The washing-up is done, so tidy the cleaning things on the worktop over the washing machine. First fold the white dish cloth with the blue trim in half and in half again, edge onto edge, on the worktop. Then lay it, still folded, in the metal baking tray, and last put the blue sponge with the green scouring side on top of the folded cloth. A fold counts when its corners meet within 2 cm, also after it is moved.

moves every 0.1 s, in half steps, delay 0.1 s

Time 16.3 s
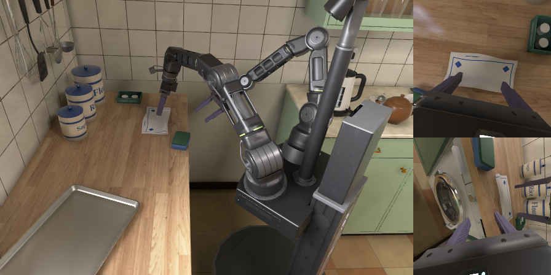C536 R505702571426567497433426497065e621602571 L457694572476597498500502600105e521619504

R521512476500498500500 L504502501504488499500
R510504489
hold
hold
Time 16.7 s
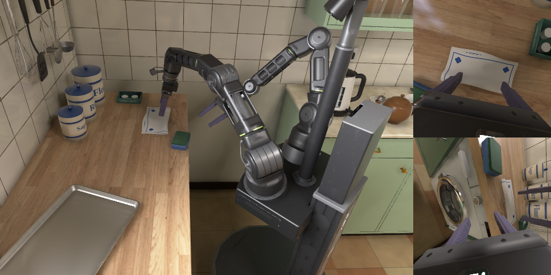C536 R508704568426567497433426496065e622602571 L457694573477597499494500600105e521620504

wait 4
L501498496
hold
hold
hold
L502520500500500502500
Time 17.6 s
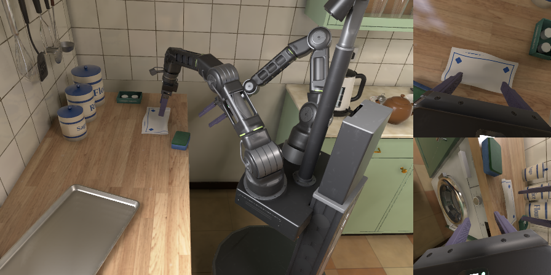C536 R508704568426567497433426496065e622602571 L457694572477597499494500600105e521619504

L504542499500502502500
L504548499
L501542498
L501536498
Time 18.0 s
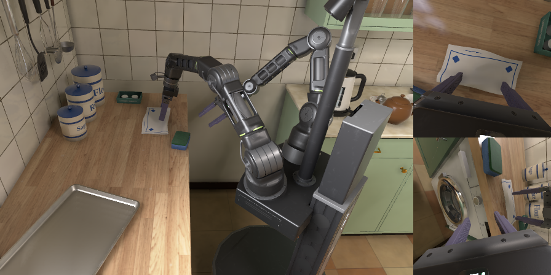C536 R508704568426567497433426496065e622602571 L457701573476597499495500600105e521620504

L501532498500504500500
L505518495500522500500
L508506490501540498500
L510506483499554494500
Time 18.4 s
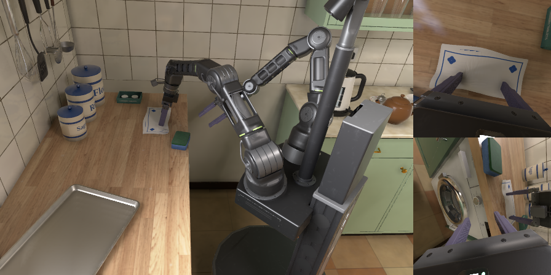C536 R508704568426567497433426496065e622602571 L458707572476597502506500600105e520618502

L510506481497562495500
L514506480499564494500
L515506478497564495500
L514506476497564495500
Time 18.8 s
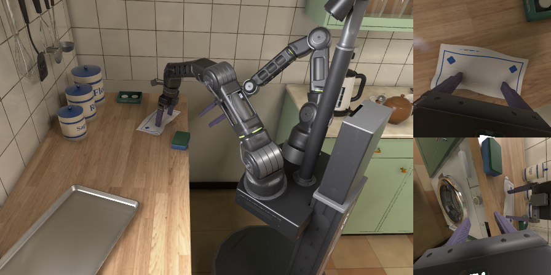C536 R508704568426567497433426496065e622602571 L460707570481598510544500590105e517615495

L514506476497566495500
L516506475495566497500
L516506475495564497500
L518506473493564498500
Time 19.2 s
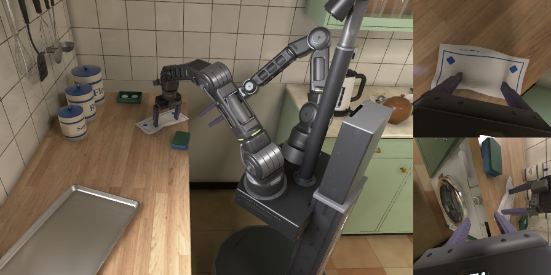C536 R508704568426567497433426496065e622602571 L463708565489598514581500559105e513613488

L518506473493564498500
L516506475495556497500
L513502478496546499500
L509484487498526499500
